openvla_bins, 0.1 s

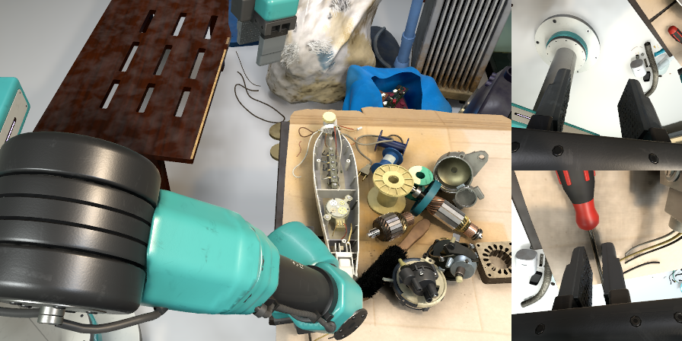R 82 235 812, 16 62 77, 98 -16 -8, 14. L 5 -194 791, -12 68 72, 50 67 -55, 50. Camera 807, 0 -64 -77

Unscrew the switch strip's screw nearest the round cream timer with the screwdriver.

128 128 129 128 128 128 38 128 128 128 128 128 128 136
